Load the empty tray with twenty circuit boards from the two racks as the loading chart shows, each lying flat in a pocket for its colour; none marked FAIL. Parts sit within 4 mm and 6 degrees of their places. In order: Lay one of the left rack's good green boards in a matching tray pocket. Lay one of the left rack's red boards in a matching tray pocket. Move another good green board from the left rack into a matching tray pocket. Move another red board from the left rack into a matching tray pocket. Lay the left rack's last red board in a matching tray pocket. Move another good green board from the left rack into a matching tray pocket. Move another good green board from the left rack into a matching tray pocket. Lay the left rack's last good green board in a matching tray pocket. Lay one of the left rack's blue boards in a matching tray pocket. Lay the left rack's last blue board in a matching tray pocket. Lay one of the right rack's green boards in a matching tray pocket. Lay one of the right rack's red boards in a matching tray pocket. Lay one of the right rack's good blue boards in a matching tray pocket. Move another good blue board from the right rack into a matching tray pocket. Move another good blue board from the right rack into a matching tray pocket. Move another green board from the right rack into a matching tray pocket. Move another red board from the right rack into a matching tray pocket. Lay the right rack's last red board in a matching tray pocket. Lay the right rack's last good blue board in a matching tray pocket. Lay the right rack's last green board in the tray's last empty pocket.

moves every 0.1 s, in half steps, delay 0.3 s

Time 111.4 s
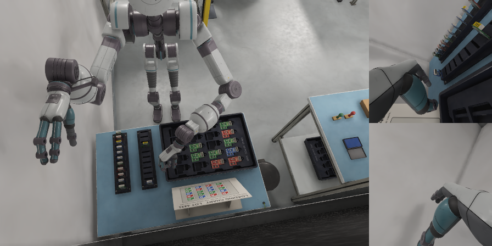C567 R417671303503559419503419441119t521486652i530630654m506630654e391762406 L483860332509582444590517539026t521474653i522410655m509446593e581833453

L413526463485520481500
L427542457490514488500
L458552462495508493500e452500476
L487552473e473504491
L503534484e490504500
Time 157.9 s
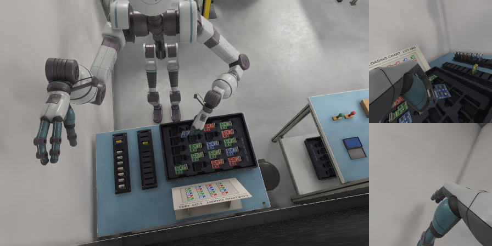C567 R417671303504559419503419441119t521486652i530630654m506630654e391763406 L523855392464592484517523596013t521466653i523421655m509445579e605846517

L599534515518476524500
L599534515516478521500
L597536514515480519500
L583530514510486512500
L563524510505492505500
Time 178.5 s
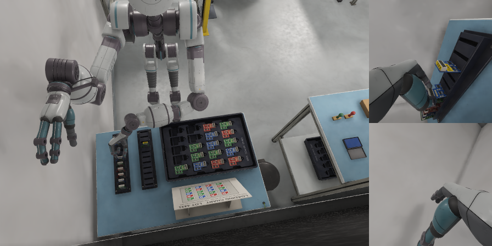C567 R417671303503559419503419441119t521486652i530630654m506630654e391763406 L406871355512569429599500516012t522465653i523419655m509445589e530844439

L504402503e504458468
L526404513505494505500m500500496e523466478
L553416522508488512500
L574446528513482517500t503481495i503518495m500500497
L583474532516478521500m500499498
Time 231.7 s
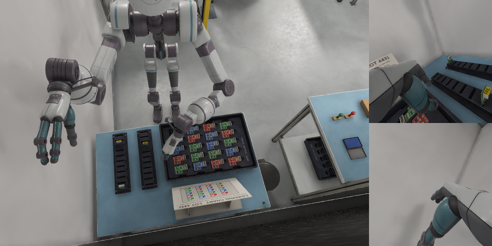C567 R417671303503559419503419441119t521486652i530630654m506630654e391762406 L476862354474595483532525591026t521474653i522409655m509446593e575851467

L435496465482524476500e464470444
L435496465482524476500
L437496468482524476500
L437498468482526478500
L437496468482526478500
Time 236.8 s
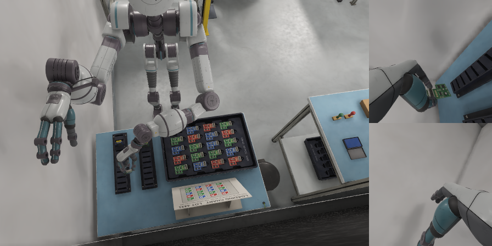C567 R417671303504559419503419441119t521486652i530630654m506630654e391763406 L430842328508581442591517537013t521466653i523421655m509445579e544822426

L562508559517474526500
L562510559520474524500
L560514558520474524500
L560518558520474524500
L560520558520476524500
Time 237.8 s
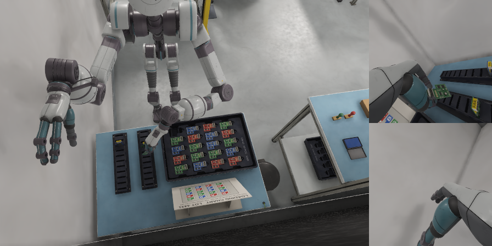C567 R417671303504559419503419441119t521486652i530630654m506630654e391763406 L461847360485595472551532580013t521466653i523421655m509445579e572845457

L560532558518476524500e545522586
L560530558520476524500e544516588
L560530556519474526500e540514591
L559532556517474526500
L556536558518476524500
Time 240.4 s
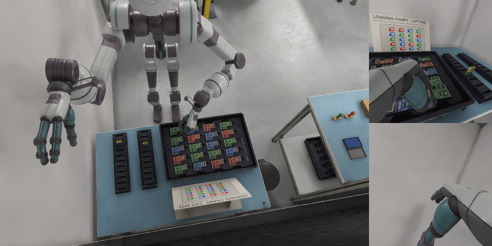C567 R417671303503559419503419441119t521486652i530630654m506630654e391763406 L503876405440580492485499599013t521466653i523421655m509445579e600853527

L500504500
hold
Lt504482495
Lt503486497i502514496
Lt501495499i501505499
L500502500t499500500i500499500
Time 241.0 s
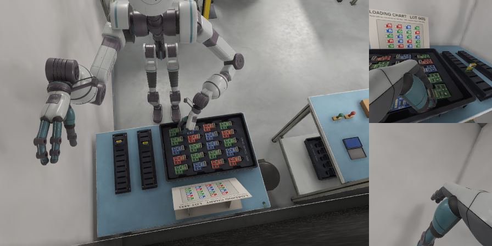C567 R417671303503559419503419441119t521486652i530630654m506630654e391763406 L502880404440580493486498599013t521466653i523421655m509445579e598854527

Lt499501500
L500500498
L501498494t500501500i500500499
L501494494t500503500i500498500
L501486496t500507500i499492500m500501504
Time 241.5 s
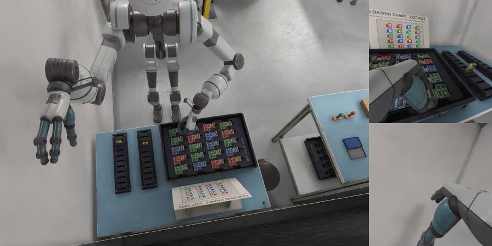C567 R417671303503559419503419441119t521486652i530630654m506630654e391763406 L502880404440580493486498599016t521468653i523418655m509445579e598854527

L500476500t500508500i499491500m500502508
L500456500t500504500i499494500m500502509
L502436498t500500499m500500508
L519422487t500498500m500499506e528470469
L537422479t500499500m500500503e539456465
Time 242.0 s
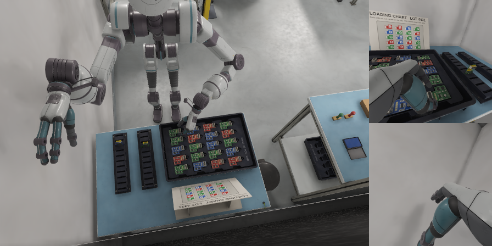C567 R417671303503559419503419441119t521486652i530630654m506630654e391763406 L502877403440580493485498599025t521474653i522412655m509446583e599854525

L559434467m500499502
L573450459
L576464455m500499501
L571474459
L557482466
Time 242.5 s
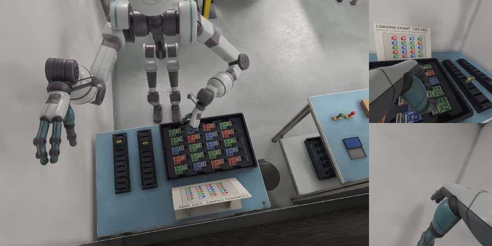C567 R417671303503559419503419441119t521486652i530630654m506630654e391763406 L509859399441580493485498599026t521474653i522409655m509446592e606845518

L543486476
L525492486
L513496494
hold
L500500498
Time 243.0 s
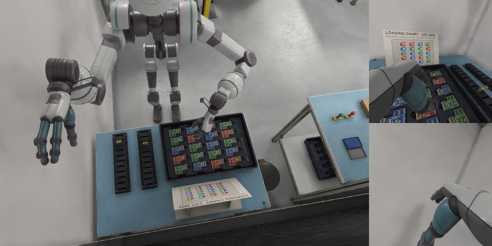C567 R417671303503559419503419441119t521486652i530630654m506630654e391763406 L526852390440580493486498599027t521474653i522409655m509445592e614835515

hold
L500500500
L502500498
L506502491
L512504478500498498500
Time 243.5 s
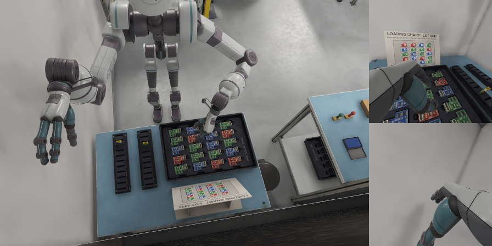C567 R417671303503559419503419441119t521486652i530630654m506630654e391763406 L527852389440580493486498599027t521474653i522409655m509445592e615834515

L525506456502498492500
L535508435500500488500
L542516420501500484500
L545524413501498482500
L548534411500498480500
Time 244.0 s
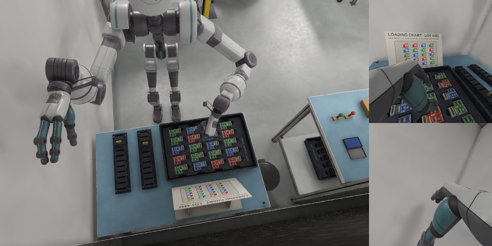C567 R417671303503559419503419441119t521486652i530630654m506630654e391763406 L532852382443582493485498599027t521474653i522409655m509445592e614835512

L547540415500498478500
L543546423500498480500
L538548428499498482500
L531544443499498485500
L522532457498498489500
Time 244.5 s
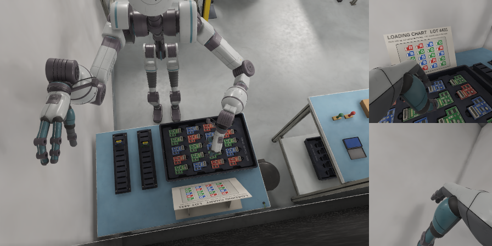C567 R417671303503559419503419441119t521486652i530630654m506630654e391763406 L544861359458590494484499599027t521474653i522409655m509445592e608836494

L515518474
L506510489499498496500
hold
L502500500
hold
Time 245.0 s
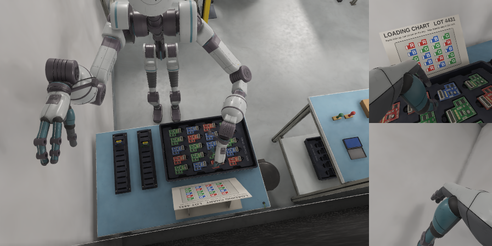C567 R417671303503559419503419441119t521486652i530630654m506630654e391763406 L551870347466594494483501599027t521474653i522409655m509445592e603837485

hold
hold
L498502500t500497500i500505500
L498504500t500495500i501506500
L498510500i501507500
L498512500t500496500i501506500
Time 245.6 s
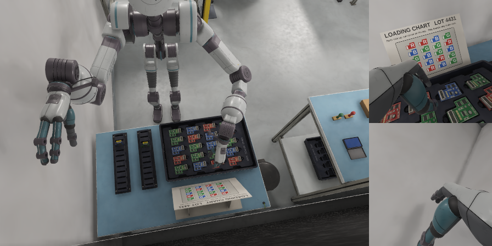C567 R417671303503559419503419441119t521486652i530630654m506630654e391763406 L551870347467594493483501598026t521474653i522410655m509445592e602838485

L498514500t500496500i501506500
L498514498t500496500i501506500
L496516499t500496500i501506500
L496516499t500496500i500506500
L496514499t500496500i500506500
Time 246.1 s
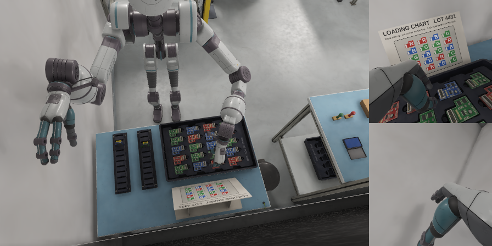C567 R417671303503559419503419441119t521486652i530630654m506630654e391763406 L551873347467594493483501598015t521467653i523420655m509445592e602839485

L498514500t500495500i501506500
L498516500t500495500i501506500
L498514500t500495500i501506500
L498510500t499495500i500505500
L498506500t499495500
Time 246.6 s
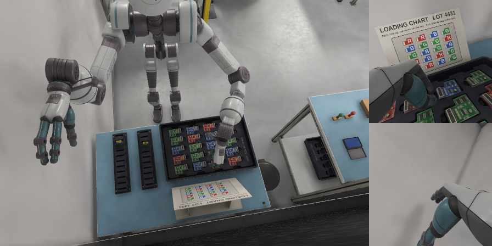C567 R417671303503559419503419441119t521486652i530630654m506630654e391763406 L550877347467594493483501598004t522461653i524429655m509445592e601840485

L496506499t500495500
L496506499t500495500i500501500
L494504499t500495500
L492502498t500498499i500503499
L492500498t501495499i501505499m500500499
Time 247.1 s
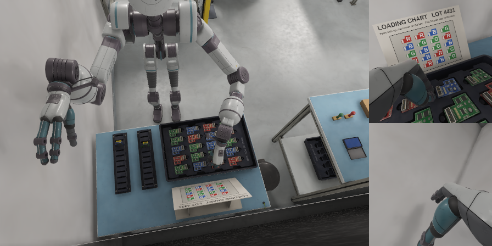C567 R417671303503559419503419441119t521486652i530630654m506630654e391763406 L549879346467594493483501598000t521454653i525434655m509445592e600841485

L492500498t500496499i500503499m500500498
L494500499i500502499
L494500499t501495499i501504499m500500497
L494500499t501496499m500500496
Lm500500496
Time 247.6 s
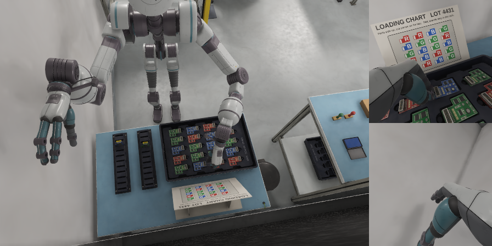C567 R417671303503559419503419441119t521486652i530630654m506630654e391763406 L548880346467594493483501598000t521452654i525435655m509445591e599842484

L498500500t500498499i500503499
Lt500498499i500501499m500501501
L504496501m500501503
L508492502t500498499i500499500m500500503
Lm500500503
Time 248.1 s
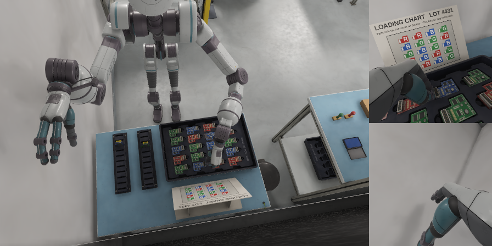C567 R417671303503559419503419441119t521486652i530630654m506630654e391763406 L547880346467594493483501598000t521452654i525436655m509445586e598842484

hold
Lt500496499i500499500
hold
hold
hold
L501490504t500497499i500497501
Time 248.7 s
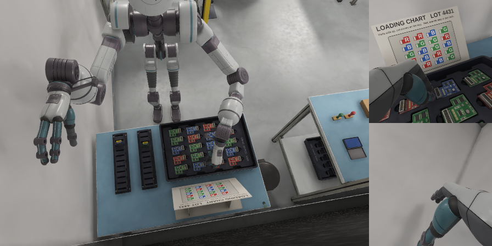C567 R417671303503559419503419441119t521486652i530630654m506630654e391763406 L548879346467594493483501598000t521454654i526438654m509446591e599842484

L504476509t500504500i499490502e516484503
L510452514t500515500i497479502m500500501
L514434521t500521499i497474500m500499502
L514420525t500517499i497478499
L515418527i499489498
L512428523t500503500
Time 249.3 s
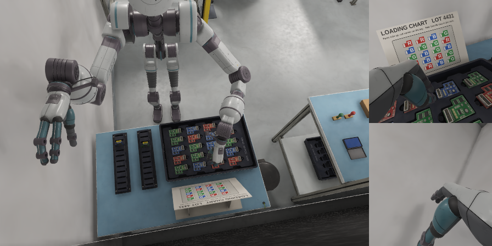C567 R417671303503559419503419441119t521486652i530630654m506630654e391762406 L549871348467594493483501598007t521462654i524424657m509446591e602839485

L509446516
L506468509
L503484505i500501500
L500496502t501499500
hold
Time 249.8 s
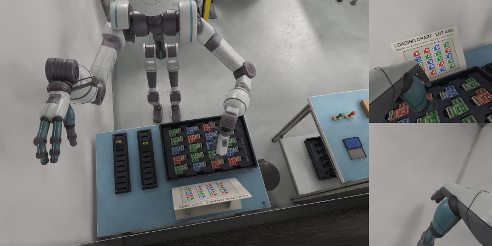C567 R417671303503559419503419441119t521486652i530630654m506630654e391763406 L552853354467594493483502598028t521475653i522409655m509445593e609831488

hold
hold
hold
hold
hold
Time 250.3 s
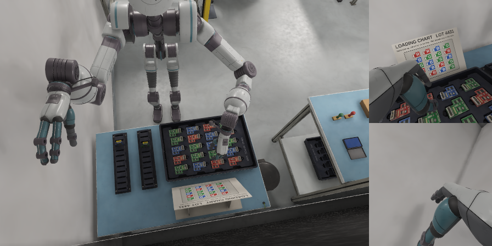C567 R417671303503559419503419441119t521486652i530630654m506630654e391763406 L552852355467594493483501598027t521474653i522410655m509445593e609831488

hold
hold
hold
hold
hold
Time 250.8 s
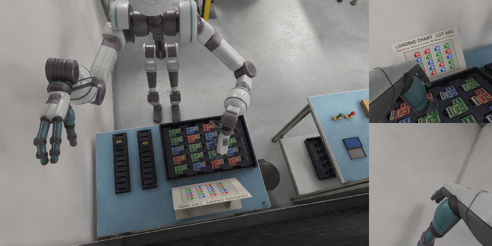C567 R417671303503559419503419441119t521486652i530630654m506630654e391763406 L552852355467594493483501598027t521474653i522410655m509445593e609831488

done
